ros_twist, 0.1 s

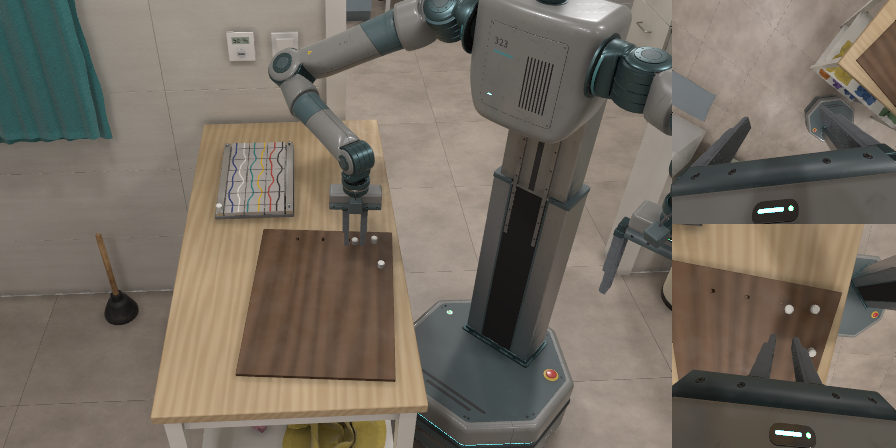R 390 -247 73, 0 0 -100, -66 75 0, 29. L 539 488 477, 0 0 -100, 0 -100 0, 128. Base. Camera 1397 626 1262, -56 -52 -65, -68 73 0

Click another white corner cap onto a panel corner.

right_twist: {linear: {x: -0.054, y: 0.163, z: -0.010}, angular: {x: -0.03, y: -0.01, z: -0.05}}
right_gripper: {position: 0.029}
left_twist: {linear: {x: 0.000, y: 0.000, z: 0.000}, angular: {x: 0.00, y: 0.00, z: 0.00}}
left_gripper: {position: 0.128}
cmd_vel: {linear: {x: 0.000, y: 0.000}, angular: {z: 0.00}}
